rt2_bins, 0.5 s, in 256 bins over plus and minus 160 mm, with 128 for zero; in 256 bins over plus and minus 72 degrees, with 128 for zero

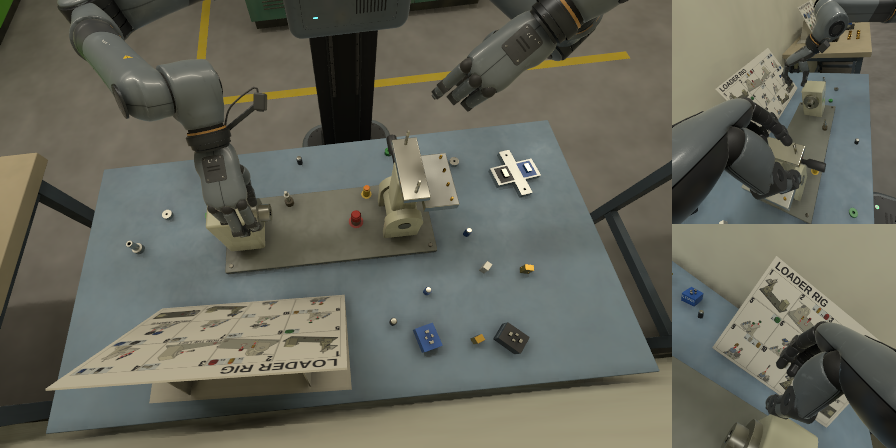R 582 -230 221, 8 7 -99, 100 3 8, 36, tips 17 20 124, 26 73 125, 6 73 125, -13 41 67. L 459 132 344, -32 -27 -91, -64 77 0, 19, tips 17 -22 123, 26 -71 125, 6 -44 75, -13 -40 67. Base. Camera 852 -72 752, -40 -1 -92, 9 99 -5

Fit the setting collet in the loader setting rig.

0 157 49 130 136 122 108 159 128 128 128 128 128 128 128 128 128 128 128 128 128 128 128 128 128 128 205 128 128 128 128 128 128 128 128 128 128 128 128 128 128 128
